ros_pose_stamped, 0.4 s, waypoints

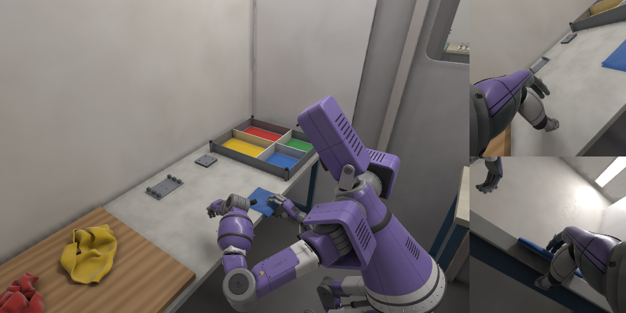R 464 -115 789, 93 2 -36, 36 1 93, 68, tips 15 5 125, 21 88 125, 4 88 125, -12 88 122. L 534 186 903, 15 -4 -99, -95 26 -15, 59, tips 14 -10 124, 21 -84 125, 4 -84 125, -13 -85 121. Base. Camera -66 855 1760, 52 -67 -52, -80 -60 -2
right_pose: {position: {x: 0.4643, y: -0.1147, z: 0.7893}, orientation: {x: 0.577, y: 0.590, z: 0.404, w: 0.395}}
right_gripper: {position: 0.0679}
right_thumb: {thumb_x: 0.0150, thumb_y: 0.0052, thumb_z: 0.1248}
right_index: {index_x: 0.0209, index_y: 0.0878, index_z: 0.1254}
right_middle: {middle_x: 0.0045, middle_y: 0.0883, middle_z: 0.1253}
right_ring: {ring_x: -0.0122, ring_y: 0.0878, ring_z: 0.1217}
left_pose: {position: {x: 0.5343, y: 0.1864, z: 0.9033}, orientation: {x: -0.605, y: 0.793, z: -0.061, w: 0.047}}
left_gripper: {position: 0.0592}
left_thumb: {thumb_x: 0.0144, thumb_y: -0.0098, thumb_z: 0.1242}
left_index: {index_x: 0.0209, index_y: -0.0839, index_z: 0.1253}
left_middle: {middle_x: 0.0036, middle_y: -0.0839, middle_z: 0.1252}
left_ring: {ring_x: -0.0127, ring_y: -0.0847, ring_z: 0.1213}
base: {forward: 0.0000, left: 0.0000, turn_left: 0.000}

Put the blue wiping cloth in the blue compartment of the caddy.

right_pose: {position: {x: 0.4626, y: -0.1156, z: 0.8003}, orientation: {x: 0.577, y: 0.591, z: 0.402, w: 0.394}}
right_gripper: {position: 0.0418}
right_thumb: {thumb_x: 0.0151, thumb_y: 0.0162, thumb_z: 0.1248}
right_index: {index_x: 0.0209, index_y: 0.0721, index_z: 0.1254}
right_middle: {middle_x: 0.0035, middle_y: 0.0723, middle_z: 0.1253}
right_ring: {ring_x: -0.0122, ring_y: 0.0731, ring_z: 0.1217}
left_pose: {position: {x: 0.5342, y: 0.1863, z: 0.9033}, orientation: {x: -0.605, y: 0.793, z: -0.061, w: 0.047}}
left_gripper: {position: 0.0594}
left_thumb: {thumb_x: 0.0146, thumb_y: -0.0104, thumb_z: 0.1243}
left_index: {index_x: 0.0209, index_y: -0.0833, index_z: 0.1253}
left_middle: {middle_x: 0.0036, middle_y: -0.0834, middle_z: 0.1252}
left_ring: {ring_x: -0.0126, ring_y: -0.0848, ring_z: 0.1213}
